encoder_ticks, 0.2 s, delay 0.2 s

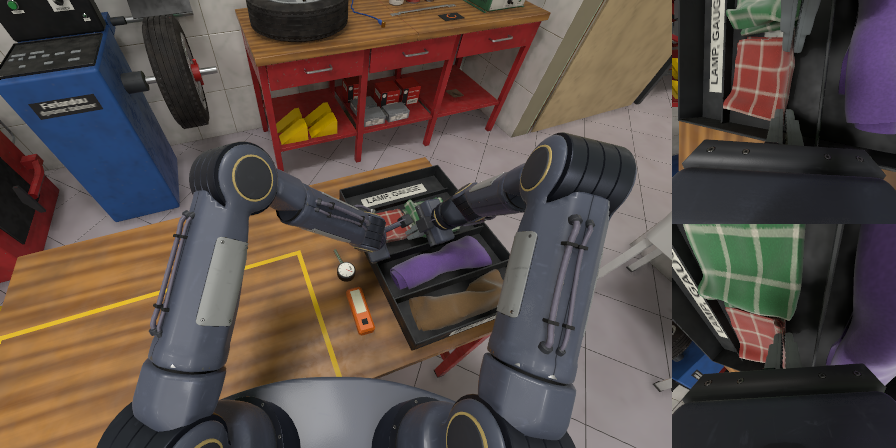R joints 4 53 -16 88 39 34 20, 569 -213 39, 24 41 -88, -87 -31 -38, 4. L joints -21 68 14 89 -94 29 33, 537 -114 40, 46 -22 -86, -87 -31 -38, 3. Torso joints 570. Base. Head 0 52. Camera 49 -1 757, 61 0 -79, 0 -100 0
2096,2646,1867,3047,2494,2431,2276,4,1808,2825,2210,3066,974,2373,2422,3,570,0,0,2048,2049,2641

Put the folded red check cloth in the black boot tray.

2096,2648,1865,3052,2492,2430,2275,0,1805,2828,2209,3070,973,2374,2427,0,570,0,0,2048,2050,2641
